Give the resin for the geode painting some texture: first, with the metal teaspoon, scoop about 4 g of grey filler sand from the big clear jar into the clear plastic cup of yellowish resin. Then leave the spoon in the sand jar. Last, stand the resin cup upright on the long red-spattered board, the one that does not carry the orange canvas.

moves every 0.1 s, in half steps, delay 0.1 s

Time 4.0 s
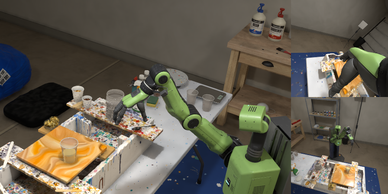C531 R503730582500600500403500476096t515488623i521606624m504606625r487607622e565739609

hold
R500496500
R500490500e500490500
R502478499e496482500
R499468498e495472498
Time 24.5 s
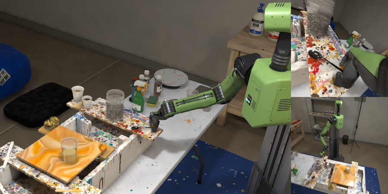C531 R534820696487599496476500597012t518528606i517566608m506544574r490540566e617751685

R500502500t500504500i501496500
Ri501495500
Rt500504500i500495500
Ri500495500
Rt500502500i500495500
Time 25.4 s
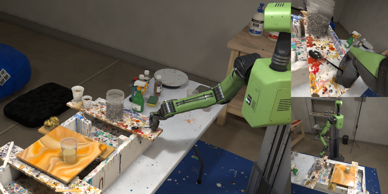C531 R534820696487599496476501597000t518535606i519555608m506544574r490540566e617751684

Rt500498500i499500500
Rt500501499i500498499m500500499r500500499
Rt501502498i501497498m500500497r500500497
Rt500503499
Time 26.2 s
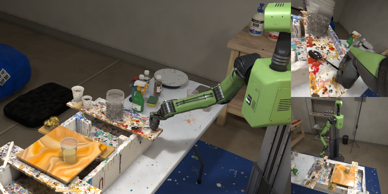C531 R534820696487599496476501597000t518535606i519554608m506544569r490540561e617751684

R499500503m500500498r500501498
R499498503
R498492501501500502500
R500484500503500501500
R500480500
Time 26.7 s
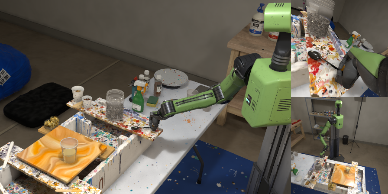C531 R533819696486599497476500597000t517535607i519553608m506544567r490541559e617751685

R500476500503500501500
R502474499503500501500t501505497i501496497m500501498r500501499
R502472499504500500500
R500472500504500500500t501506497m500501497r500501498
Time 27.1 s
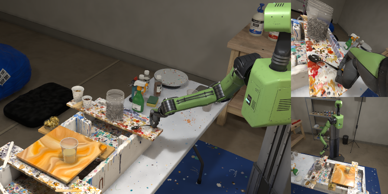C531 R534814696486599499476497597000t517535606i519553608m506544566r490542559e618749688

R500472500503500503500
R499482498503500501500
Rr500501499
R499498498500500500500
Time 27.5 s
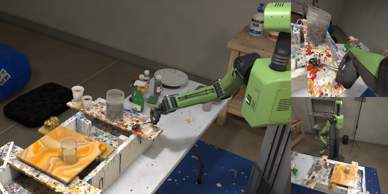C531 R534809696485599502476495597000t517535607i519553607m506545563r490542557e618747689

hold
R502502499500502500500
R512512497496512500500
R521520493494522501500
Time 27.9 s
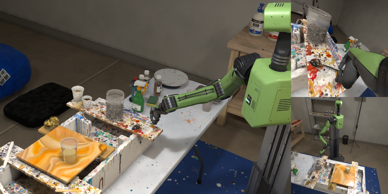C531 R534809696485599502477495597000t517535607i519552606m506545563r490543556e618748689

R526524490494528501500
R528522489494528501500t501504498
R531520490496528500500i500497499
R531518490496530500500
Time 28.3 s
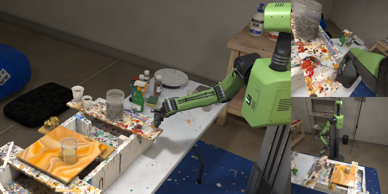C531 R539814694484599500495499600000t518538605i519551606m506545563r490543556e619751686

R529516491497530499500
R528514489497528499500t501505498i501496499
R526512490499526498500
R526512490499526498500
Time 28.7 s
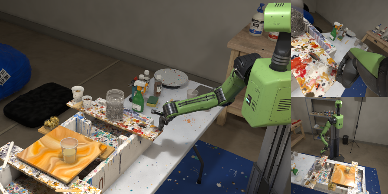C531 R545817692485599501516502599000t518538605i519551607m506545563r490543556e619753682

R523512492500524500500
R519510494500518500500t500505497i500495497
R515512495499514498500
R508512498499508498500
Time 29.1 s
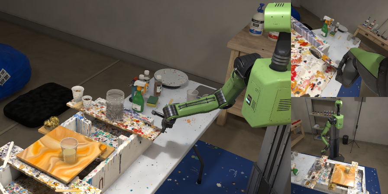C531 R550819691485599503533502595000t518538606i519551608m506545563r490543556e620755679

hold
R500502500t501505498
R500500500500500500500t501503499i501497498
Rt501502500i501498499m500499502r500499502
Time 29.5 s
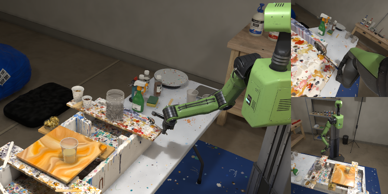C531 R551821690486599503536502593000t517538605i519551608m506545563r490543556e620756679

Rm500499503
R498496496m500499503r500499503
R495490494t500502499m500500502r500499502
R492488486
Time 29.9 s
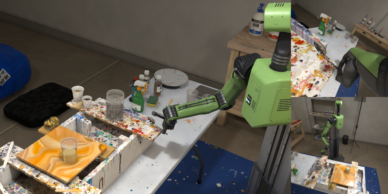C531 R551820690486599503536502593000t518538606i520551608m506544566r490542558e620756679

R489492481497500499500
R488496479496502500500
R488500479496502500500
R489504481496500500500
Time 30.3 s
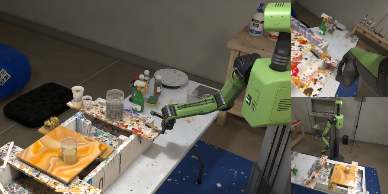C531 R549819686486599501537504593000t518538606i520551608m506544567r490541560e617757676

R492504486496500500500
R494502492
hold
hold
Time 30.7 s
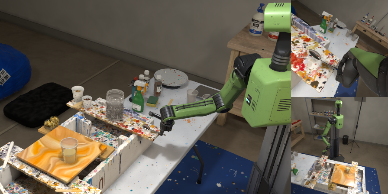C531 R547819684486599499537506593000t518538606i520551608m506544567r490541560e616758675

hold
hold
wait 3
R500502500499500512500
R500502500499500522500
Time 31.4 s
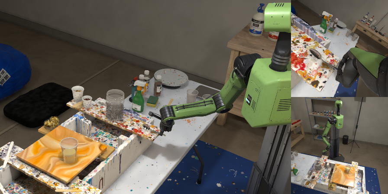C531 R547819683486599499537506593000t518538606i520551608m506544567r490541560e616758675

R503502501498502525500i500497498m500500501
R502500499496502526500
R500500500496500526500
R500500500496500524500
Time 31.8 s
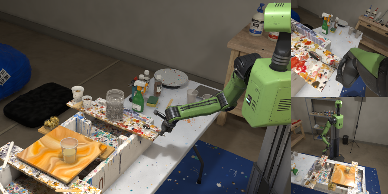C531 R547819683469595497536514592000t517538606i520551608m506544568r490541560e623756678

R500502500496500515500
hold
hold
hold
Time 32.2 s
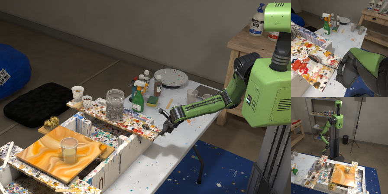C531 R546819683459591495534520592000t517538606i519551608m506544568r490541560e627755681

Rt501501500i500499499
Rt500501500i500499500
Rt500498500i500501500
Rt500497500i500503500
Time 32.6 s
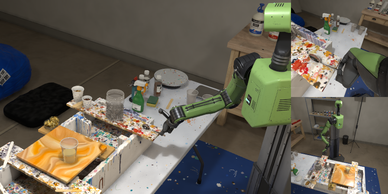C531 R546819683459591495534520592000t518538606i519551608m506544568r490541560e627755681

Rt500495501i500505500
Rt500492501i499511500m500500502r500499502
Rt500492501i498512500m500500504r500499504
Rt500495501m500500505r500499505
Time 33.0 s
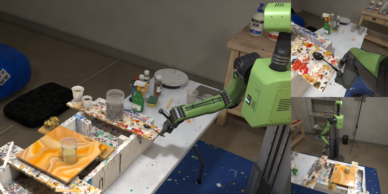C531 R546819683459591495534520592006t517531607i519560608m506544569r490541561e627755681

Rt500498499
Rt500500499m500500502r500500502
Rr500500501
Rm500500501
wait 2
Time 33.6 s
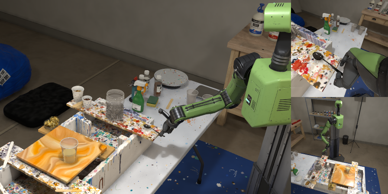C531 R546819683459591495534520592012t518528606i517566608m506544574r490540566e627755681

R497498493501510493500
R496496486500522485500
R494498487501526482500
R497502493502524479500
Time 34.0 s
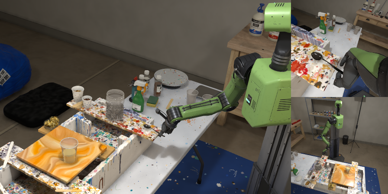C531 R546819682465594499544518588012t518528606i517566608m506544574r490540566e623757677

R498502496502524479500
R500502500502524479500
R501506502502522479500
R500508500501518482500
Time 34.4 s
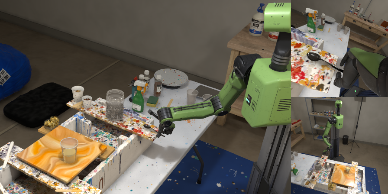C531 R546820682481598506562507578012t518528606i517566608m506544574r490540566e611760669

R499504498501512488500
R500500500500504496500
hold
R503500501
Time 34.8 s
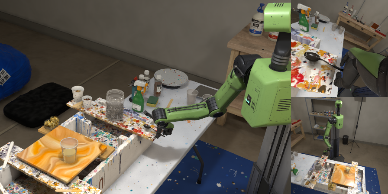C531 R546821682487599507566504575012t518528606i517566608m506544574r490540566e608760668

hold
hold
R499502498
R500506500
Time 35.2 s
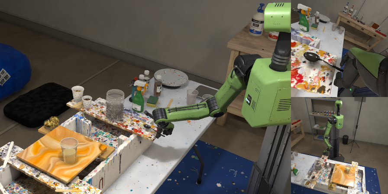C531 R547821682487599506566504575012t518528606i517566608m506544574r490540566e608760668

R500504500
hold
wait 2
Rt500504500i500496500
Rt500505500i501495500
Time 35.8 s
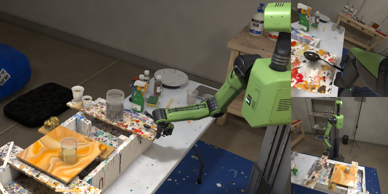C531 R547822682487599506566504575012t517528606i517566608m506544574r490540566e608760668

Ri501495500
Ri501495500
Rt500501500i500495500
Rt500502500i500495500
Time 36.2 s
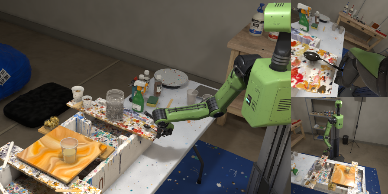C531 R547822682487599506566504575003t518533606i518559608m506544574r490540566e608760668

Rt500503500i500495500
Rt500503500i501495500
Rt500499499i500499499
Rt500501498i500498497m500500499r500500499
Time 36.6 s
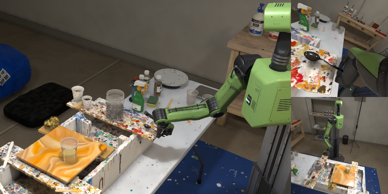C531 R547821682487599506566504575000t517535607i519555609m506544574r490540566e608760668

Rt501504497i501496496m500500497r500500497
Rt501506497i501495497
Rt501505498i501496499m500500497r500500497
Rt501505499i501496500m500500497r500500497
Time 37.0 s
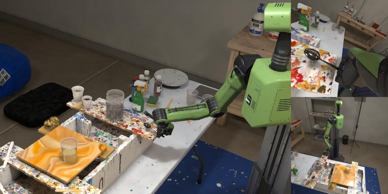C531 R547821682487599506566504575000t518537604i519552606m506544571r490540563e608760668

Ri500497500m500500497
Rt500504499i500496499m500500497r500500497
Rt500505498m500500497
Rm500500497r500501497
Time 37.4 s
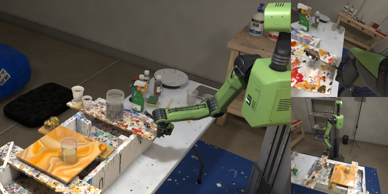C531 R547821682487599506566504575000t518538605i519551607m507544567r490540559e608760668

Ri501496498m500500497
Rt501505498m500500497
Rm500501498r500501499
hold
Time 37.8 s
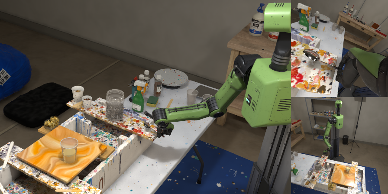C531 R547821682487599506566504575000t518538605i520551607m507544563r490541557e608760668

Rt501504499i500497499
Rt500501500i500499500
Rt500499500i500501500m500499501r500499501
Rt500498500i500502500
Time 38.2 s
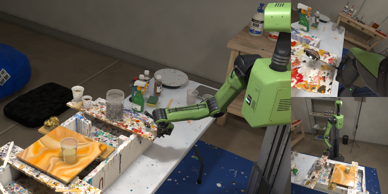C531 R547821682487599506566504575000t517538606i519552607m507545563r490542556e608760668

Rt500497499i500503499
Rt500496500i500504500
Rt499488501i498514500m500499504r500499504
Rt500490502i498512501m500500506r500499506
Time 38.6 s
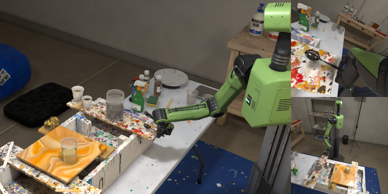C531 R547822682487599506566504575002t517533605i519556607m507544564r490541557e608760668

Rt500495501m500499507r500499506
Rt500501500m500500506r500500504
Rr500500503
Rm500501502
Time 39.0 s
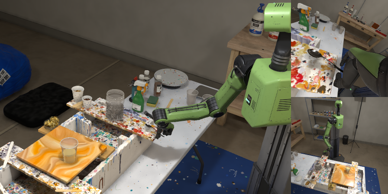C531 R547822682487599506566504575013t517527607i518567608m507543572r490540564e608760668

hold
Rm500500501
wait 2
R500492500
R502482499502500499500
R505472498502498499500
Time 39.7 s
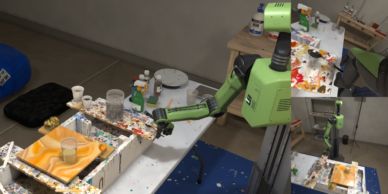C531 R546820682487599507566504575013t517527606i518567608m507543574r490540566e608760668

R506466495503496503500
R507462497504494509500
R507464497504492514500
R505476498502494510500
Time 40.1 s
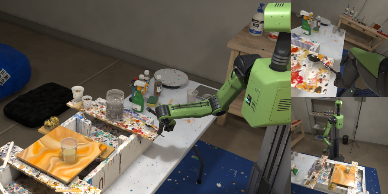C531 R548813681482598509563505577013t517527606i518567608m507543574r490540566e611760670

hold
hold
hold
hold
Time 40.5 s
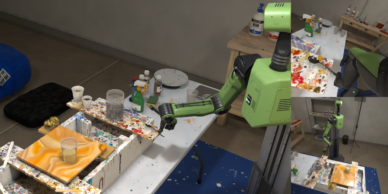C531 R548811681479597509562506578013t517527606i518567608m507543574r490540566e614759672

hold
Rt501497504i499504506
Rt501487514i497516515
Rt500475517i497529515
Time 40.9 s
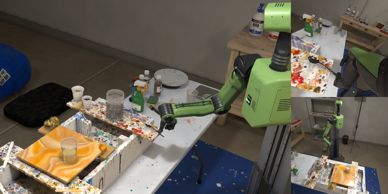C531 R548811681479597509562506578017t517525609i517570613m507543574r490540566e613759672

Rt499468511i499531507
Rt499476503
Rt498487499i501509499
Rt498494499
